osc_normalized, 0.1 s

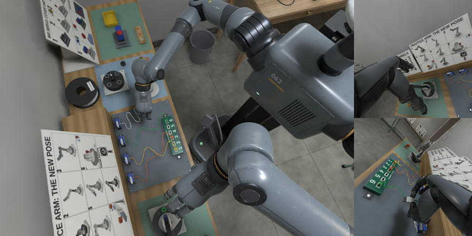R 427 -365 106, 18 -3 -98, 56 82 8, 3, tips 17 31 107, 25 56 109, 6 45 64, -14 43 56. L 523 -21 462, 0 0 -100, -100 0 0, 96, tips 17 13 122, 29 -106 123, 6 -107 125, -18 -107 121. Camera 568 -50 993, -25 -21 -94, -75 66 5

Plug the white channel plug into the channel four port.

[-0.005, 0.079, 0.023, -0.045, -0.108, 0.000, 1.00, 0.000, 0.006, -0.003, 0.000, 0.000, 0.000, 0.000, 0.000, 0.000, 0.000, 0.000, 0.000, 0.000, 0.000, 0.000, 0.000, 0.000, 0.000, -1.00, 0.000, 0.000, 0.000, 0.000, 0.000, 0.000, 0.000, 0.000, 0.000, 0.000, 0.000, 0.000]
